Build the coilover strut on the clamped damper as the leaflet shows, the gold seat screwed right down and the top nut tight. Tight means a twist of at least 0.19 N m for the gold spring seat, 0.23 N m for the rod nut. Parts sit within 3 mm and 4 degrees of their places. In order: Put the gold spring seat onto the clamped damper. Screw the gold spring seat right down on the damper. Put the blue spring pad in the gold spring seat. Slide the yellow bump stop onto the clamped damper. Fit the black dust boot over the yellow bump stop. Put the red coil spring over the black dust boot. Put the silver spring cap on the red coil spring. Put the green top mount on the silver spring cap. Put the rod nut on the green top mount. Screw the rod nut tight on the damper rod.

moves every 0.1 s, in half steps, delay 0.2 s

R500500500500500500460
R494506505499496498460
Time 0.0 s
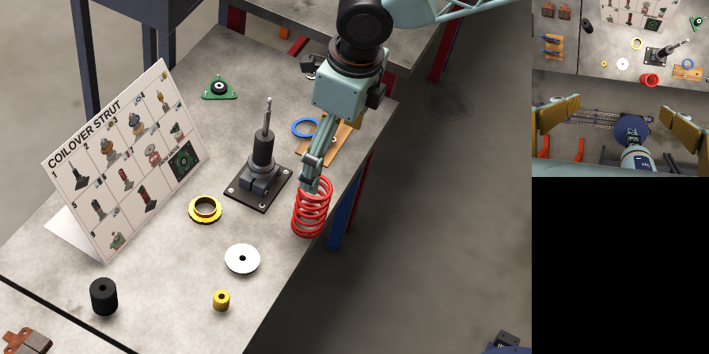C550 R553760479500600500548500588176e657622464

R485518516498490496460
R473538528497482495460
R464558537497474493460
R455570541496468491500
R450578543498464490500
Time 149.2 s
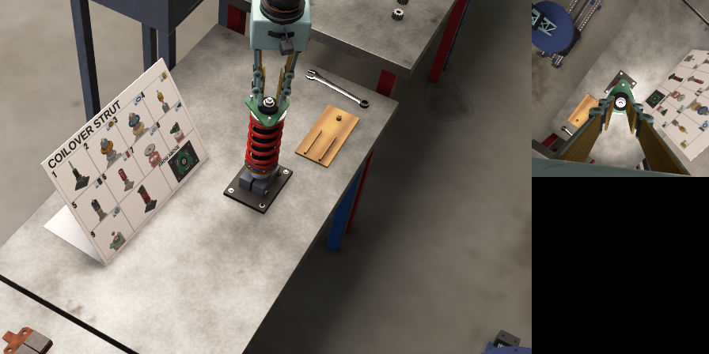C550 R529798557500600500401500484031e621657509

R500500500500494500469
hold
hold
hold
hold
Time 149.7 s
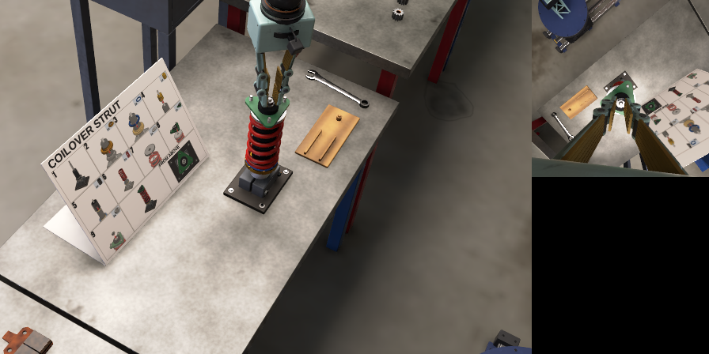C550 R529798557499600500404499473017e622657509

hold
R502502499499512498500
R502502499499534498500
R502502499499556498500
R503502501500572500500
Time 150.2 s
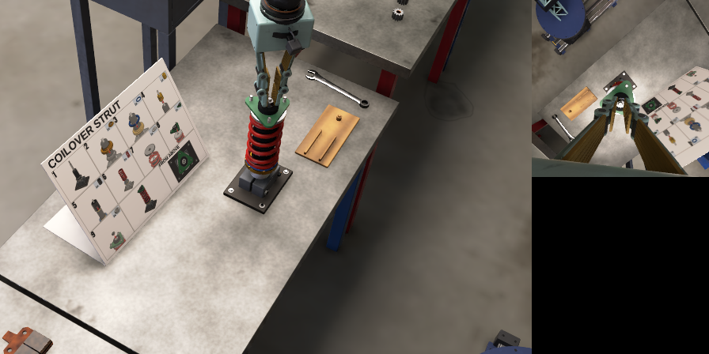C550 R529798557499600500402499479016e621657509

R502502499500582500500
R502502499500586500500
R500502500499586498500
R500502500499586498500
R500502500500584500500
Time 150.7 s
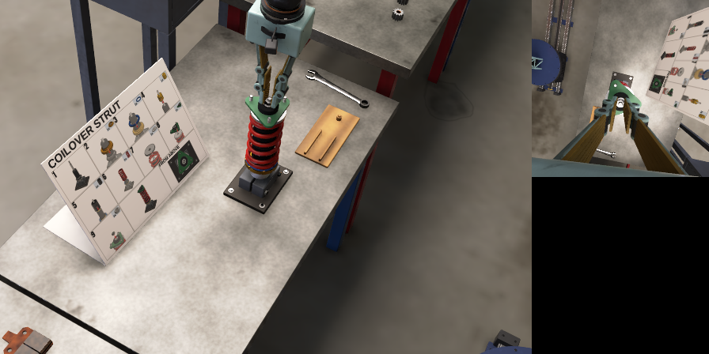C550 R529798557499600500411499546016e622657509

R500502500500584500500
R500502500500584500500
R501502502500584500500
R501502502500584500500
R501500502500584500500
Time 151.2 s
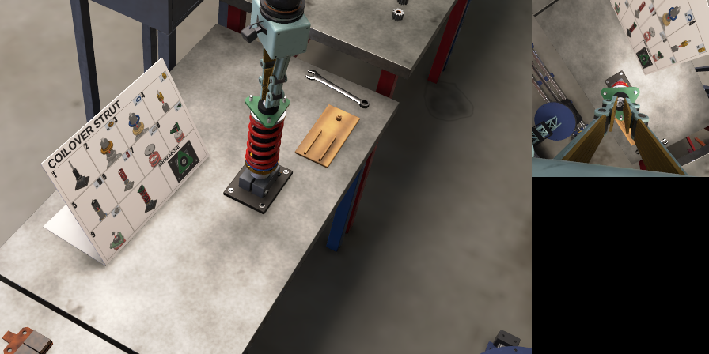C550 R529798557500600500468500595016e621657509

R501500502500584500500
R501502502500584500500
R501502502500584500500
R501502502500584500500
R501502502500584500500
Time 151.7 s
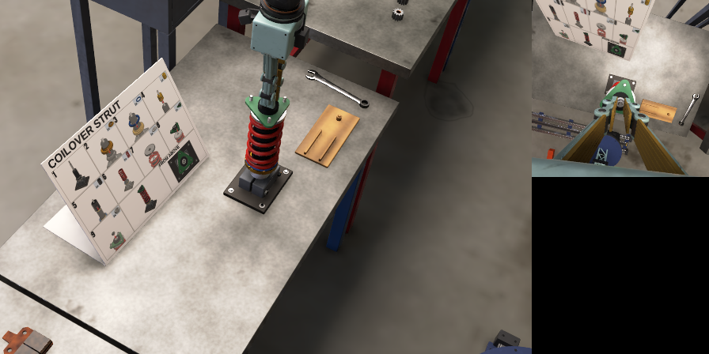C550 R529798556500600500543500590016e621657509

R501502502500584500500
R501502502500584500500
R501502502500586500500
R501502502500586500500
R501502502500584500500
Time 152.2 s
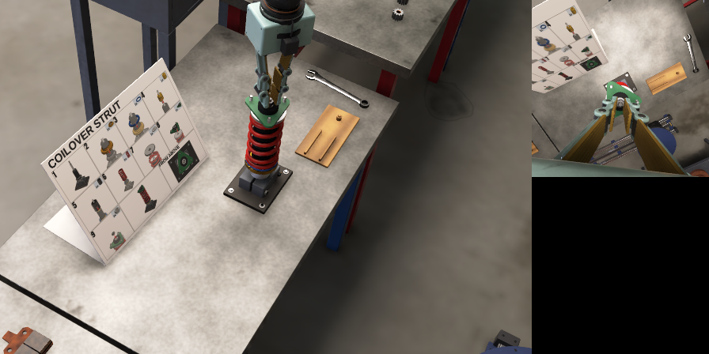C550 R529798556500600500594500535016e621657509

R501502502500584500500
R501502502500586500500
R503502501500586500500
R503502501500586500500
R503502501500586500500
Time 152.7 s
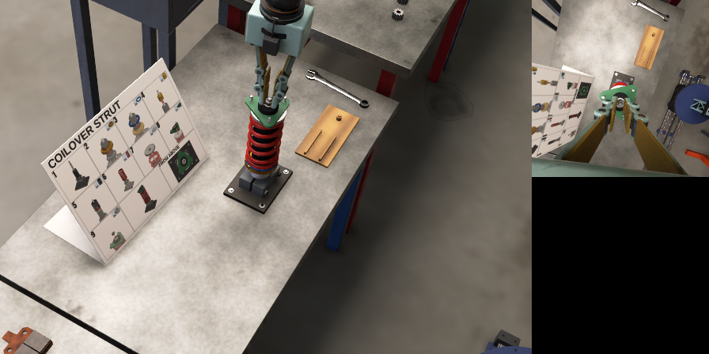C550 R529798556500600500589500454016e621657509

R501502502500588500500
R501502502500586500500
R501502502499586498500
R503502501500586500500
R503502501500584500500
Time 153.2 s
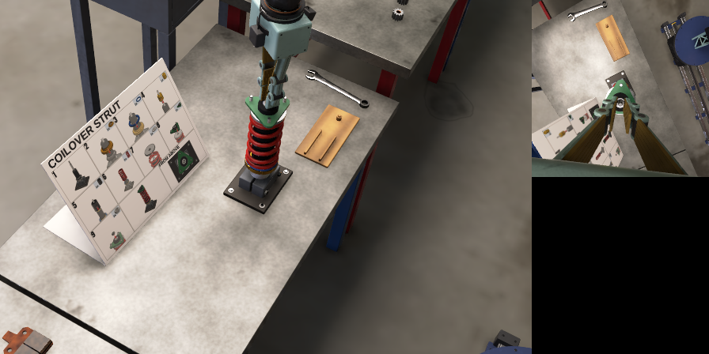C550 R529798557500600500539500408016e621657509

R503502501500576500500
R503502501499562498500
R503502501499536498500
hold
hold
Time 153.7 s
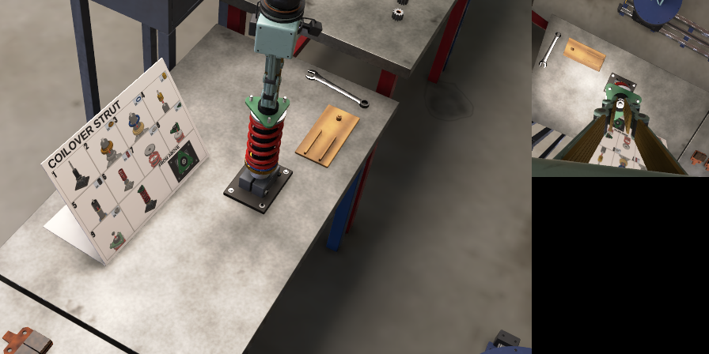C550 R529798557500600499477499403017e621657509

R500502500502502499533
hold
hold
hold
R500498500
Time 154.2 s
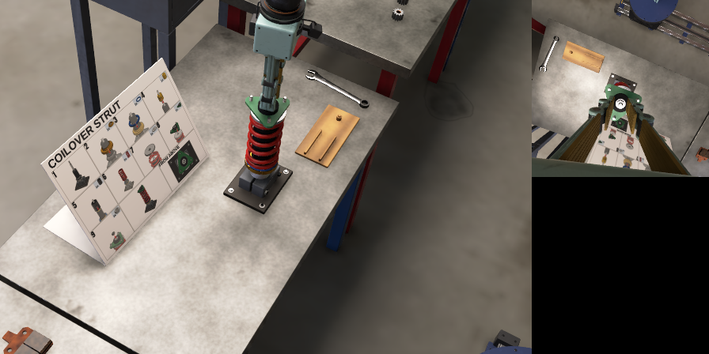C550 R529799557500600500475500403046e621657509

hold
hold
R500492500
R500482500
R498460501
R498440501
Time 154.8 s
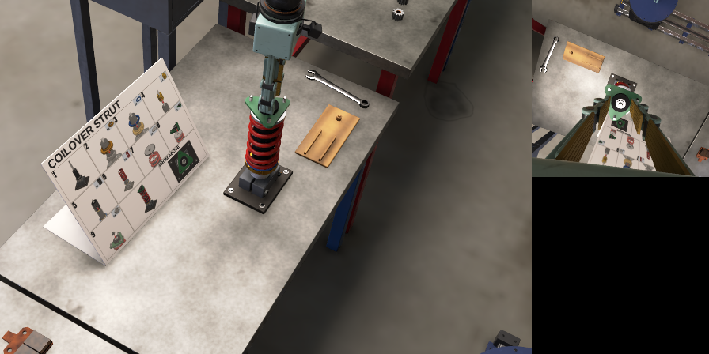C550 R529798557500600500475500403050e621657509

R500420500
R504406500
R504410500
R502420499
R499440498
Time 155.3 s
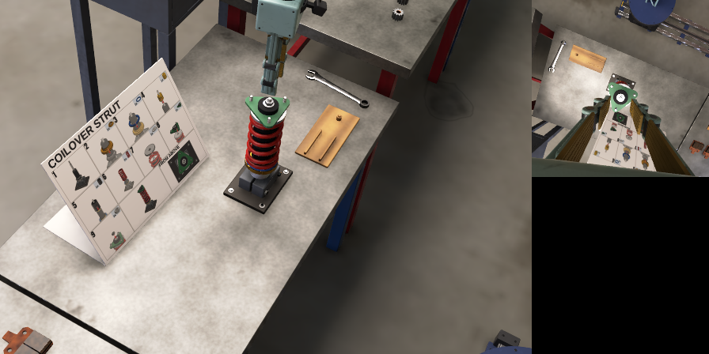C550 R529781557500600501475500403050e627651506

R499456498
R498476501
hold
R500500500
hold
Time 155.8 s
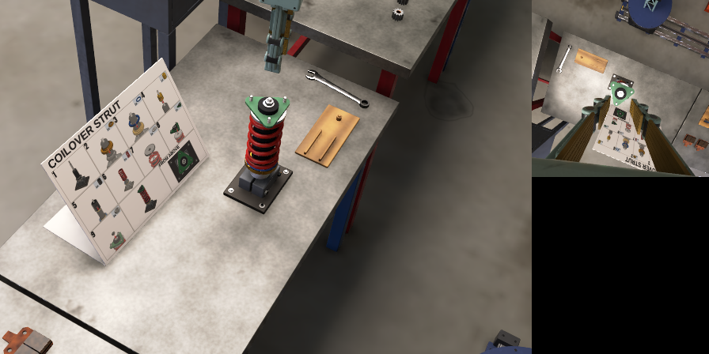C550 R530766557500600500475500403050e630648504

hold
hold
hold
hold
hold
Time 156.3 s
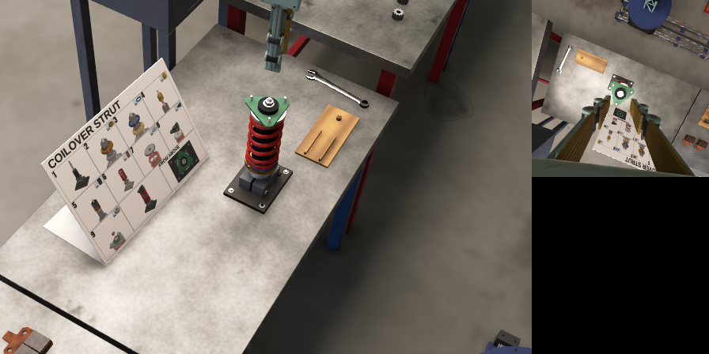C550 R530766557500600500475500403050e630648504

hold
hold
hold
hold
hold
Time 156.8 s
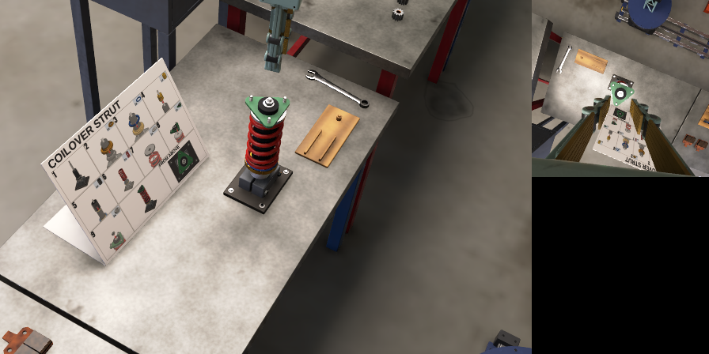C550 R530766557500600500475500403050e630648504

done
